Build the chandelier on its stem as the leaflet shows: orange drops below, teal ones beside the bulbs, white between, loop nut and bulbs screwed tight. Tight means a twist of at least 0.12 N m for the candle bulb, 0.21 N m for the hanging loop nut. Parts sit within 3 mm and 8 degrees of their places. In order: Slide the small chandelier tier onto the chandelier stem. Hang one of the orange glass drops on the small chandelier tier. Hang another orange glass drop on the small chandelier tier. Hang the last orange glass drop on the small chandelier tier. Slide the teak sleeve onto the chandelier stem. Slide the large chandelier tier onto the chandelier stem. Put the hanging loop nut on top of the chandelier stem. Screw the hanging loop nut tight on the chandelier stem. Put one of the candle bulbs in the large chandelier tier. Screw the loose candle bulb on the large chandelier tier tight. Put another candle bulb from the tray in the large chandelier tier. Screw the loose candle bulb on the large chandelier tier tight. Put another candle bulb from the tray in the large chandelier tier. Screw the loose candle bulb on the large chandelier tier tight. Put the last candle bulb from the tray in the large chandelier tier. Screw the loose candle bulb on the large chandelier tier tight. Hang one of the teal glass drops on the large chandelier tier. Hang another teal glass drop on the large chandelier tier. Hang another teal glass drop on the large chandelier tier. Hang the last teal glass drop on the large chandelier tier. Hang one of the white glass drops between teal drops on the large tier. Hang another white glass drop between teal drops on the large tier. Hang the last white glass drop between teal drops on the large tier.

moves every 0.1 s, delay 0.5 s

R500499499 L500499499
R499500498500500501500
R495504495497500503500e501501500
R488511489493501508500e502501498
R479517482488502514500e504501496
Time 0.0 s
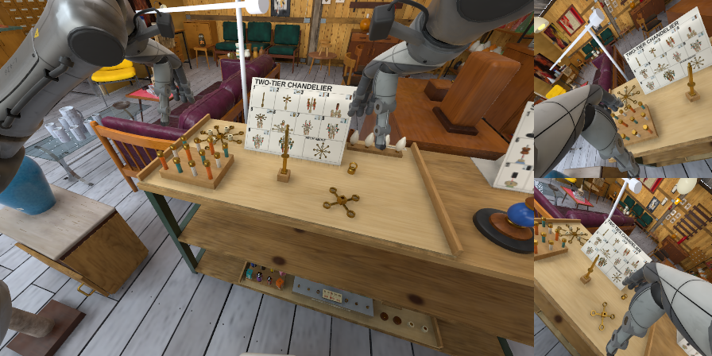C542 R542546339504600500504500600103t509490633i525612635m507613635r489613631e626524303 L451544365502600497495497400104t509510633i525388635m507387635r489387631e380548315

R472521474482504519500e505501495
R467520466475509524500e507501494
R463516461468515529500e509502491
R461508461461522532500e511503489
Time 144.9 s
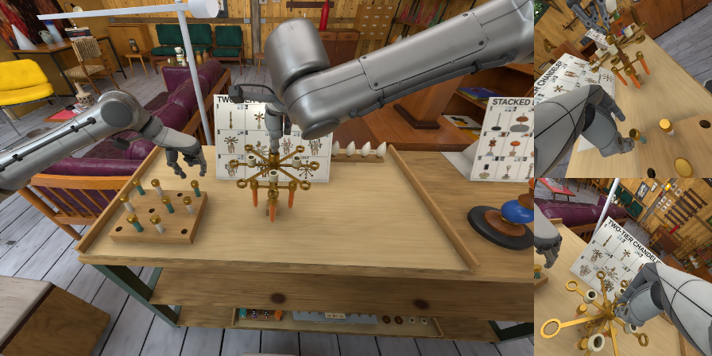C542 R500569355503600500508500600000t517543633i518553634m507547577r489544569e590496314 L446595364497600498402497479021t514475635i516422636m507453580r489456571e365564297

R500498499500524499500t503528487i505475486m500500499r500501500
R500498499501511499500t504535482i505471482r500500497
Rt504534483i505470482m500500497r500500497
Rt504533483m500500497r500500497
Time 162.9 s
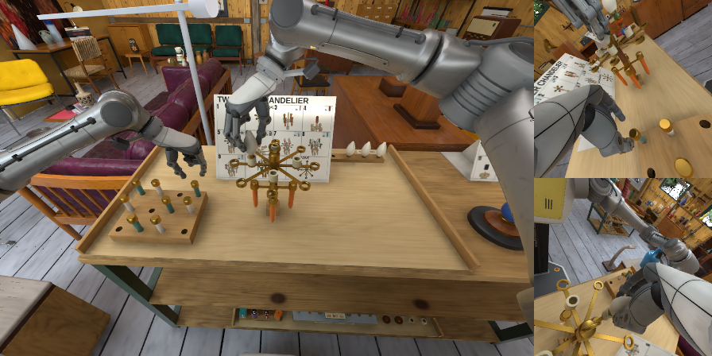C542 R494567353498600503411500454026t515529634i526571635m507570635r488546560e585525328 L446595364497600498402497479021t514475635i516422636m507453580r489456571e365564297

Rt501522493
Rt501522493
R501499499500506500500t501522494
R501499499501525500500t501522494
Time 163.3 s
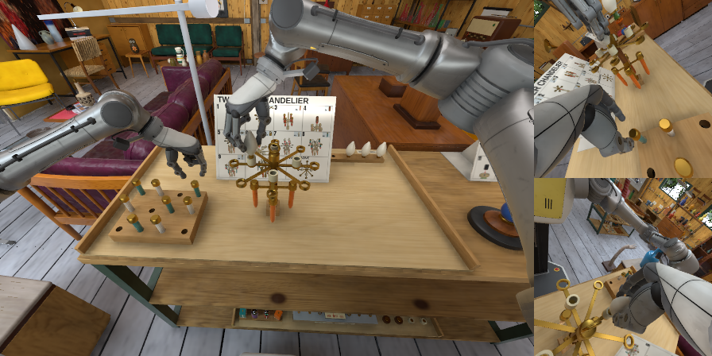C542 R494567353498600503411500454025t515529634i526571635m507570635r488546560e585525328 L446595364497600498402497479021t514475635i516422636m507453580r489456571e365564297

R502499499501542500500t500518495i498491498m500494498e529476483
R503499499501550500500t500517495
R502500499501551501500t500519494i498490497m500493497
R501500498501550501500t501522494i498488497m500492497
R502500498501549501500t501522493
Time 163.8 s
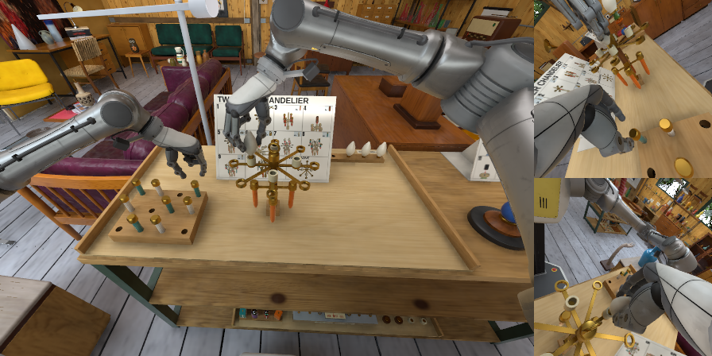C542 R493567353500600503405501469025t515529634i526571635m507570635r488546560e589523326 L446595364498600498402497479021t514475635i516422636m507453580r489456571e366564296

R502500498501549501500t501522493
R502500499501550500500t501522493e478480498
R501500499501551500500t500522493
R501500499501551500500t500521493
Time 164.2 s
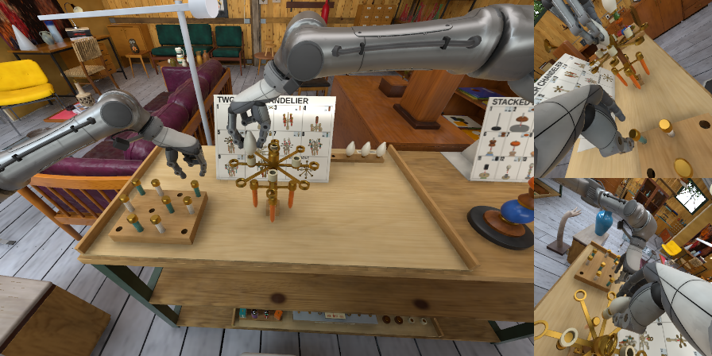C542 R490567352503600503409501541026t515529634i525571636m507570635r488546560e596507318 L446595364498600498402497479021t514475635i516422636m507453580r489456571e365564297

R501500499501551499500t500521493e451480502
R501500499500552499500t500521493
R501501498500552499500t500521493e443484499
R502501498500551498500t500522493
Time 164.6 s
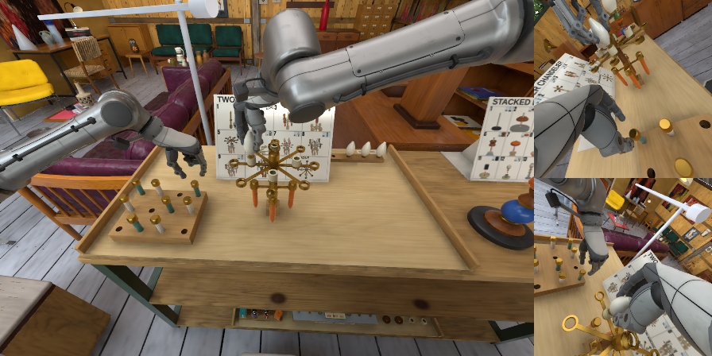C542 R487567354503600501452500588025t515529634i525571636m507570635r488546560e592499316 L446595364497600498402497479021t514475635i516422636m507453580r489456571e365564297

R501500497500551498500t500522493
R501501497500551499500t500522493e448500499
R501501497500551499500t500522493e442492488
R501501497500549498500t500515496i499492498m500495498e437486477
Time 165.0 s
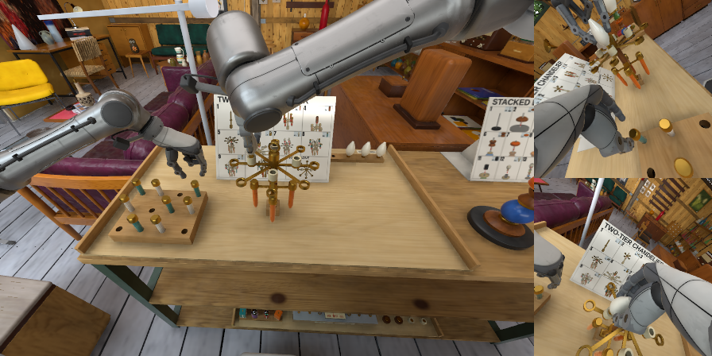C542 R486567357502600499525501597025t515529634i525571636m507570635r488546560e574491316 L446595364497600498402497479021t514475635i516422636m507453580r489456571e366564297

R500500498500538499500t500505499i500498499m500499499e449492481
R500500499500524500500t500499500i500501500m500501500
R502500499500512500500
Rt500499500i499501500m500501500
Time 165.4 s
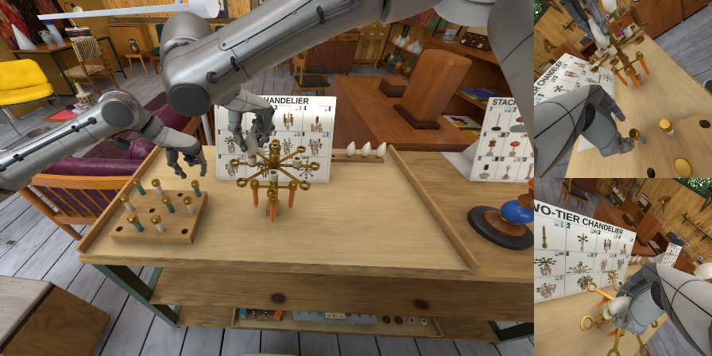C542 R488567361501600497589500545025t515529634i525571636m507570635r488546560e547486313 L446595364497600498402497479021t514475635i516422636m507453580r489456571e366565297

hold
R500500498500494500500t500498500i500504500m500504500
R500500499500475500500t499495500i500506500m500506501r500499504
R501499500500456500500t499496500i500504500r500499506
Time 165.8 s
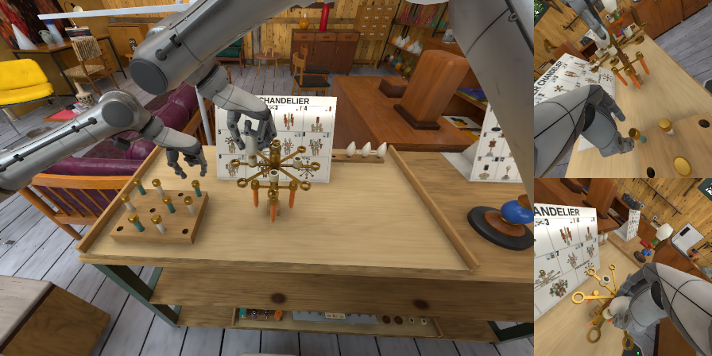C542 R490567362500600497600500508028t515527634i526573636m507571635r488546560e535484308 L446595364498600498402497479021t514475635i516422636m507453580r489456571e366565297

R502498499500448500500t500499500r501499506e537487497
R502499499500446500500m500503500r501499506
R501499499500445501500m500501500r500499505
R501499499500445501500e557503506
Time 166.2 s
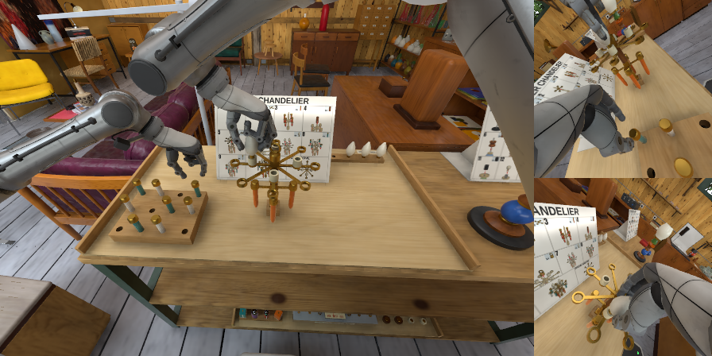C542 R489568361501600496598500522035t514524634i525577636m507574635r488546561e537483307 L446595364498600498402497479021t514475635i516422636m507453580r489456571e366565297

R501499499500446501500r500499502
R501499499500446501500e560516507
R502499499500445502500
R502499499499446502500e552523504
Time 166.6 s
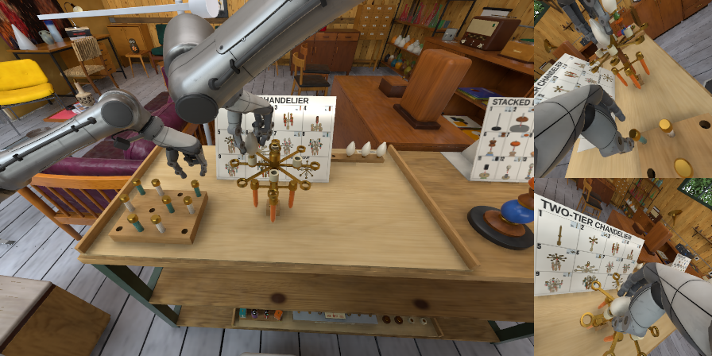C542 R486567359504600498553499585039t514523634i525578636m507578635r489544569e555479307 L446595364498600498402497479021t514475635i516422636m507453580r489456571e366564297

R502499500499449501500
R501498500500452501500
R501498500500454502500
R501498501500457502500e519539519
